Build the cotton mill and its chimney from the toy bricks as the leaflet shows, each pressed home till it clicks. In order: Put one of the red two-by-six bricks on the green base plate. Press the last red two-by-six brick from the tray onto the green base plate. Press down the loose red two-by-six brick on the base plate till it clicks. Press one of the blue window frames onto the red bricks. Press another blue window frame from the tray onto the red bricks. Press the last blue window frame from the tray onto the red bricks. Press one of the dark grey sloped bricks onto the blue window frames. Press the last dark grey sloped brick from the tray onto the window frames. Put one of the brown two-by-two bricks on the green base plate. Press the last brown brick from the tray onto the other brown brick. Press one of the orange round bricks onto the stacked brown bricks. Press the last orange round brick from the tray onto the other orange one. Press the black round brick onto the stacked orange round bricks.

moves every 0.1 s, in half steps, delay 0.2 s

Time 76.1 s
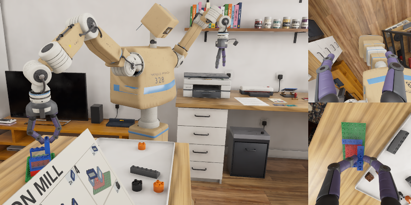C514 R407583446498599516592496540009t500489645i500514646e429488490 L593534609499600499451499413126t500575646i500426647e572467662

R500502506
R498500506
R497498507
R497498507502500501500
R500498504506500502500
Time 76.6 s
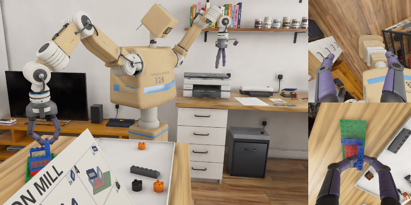C514 R407584447499599512591496540009t500489645i500514646e426488493 L593534609499600499451499413126t500575646i500426647e572467662

R502500501509500504500
R502502496511500505500
R502504496513500505500
R502506496513500505500
R503510499509500504500
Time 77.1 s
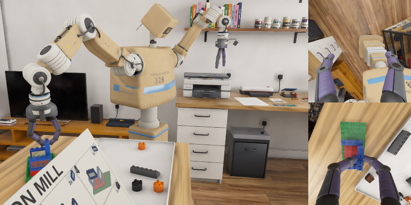C514 R407585447496598520592496540009t500489645i500514646e430491487 L593534609499600499451499413126t500575646i500426647e572467662

R500510500t500521489i500466480
R499506502
hold
hold
R498506504498500504500
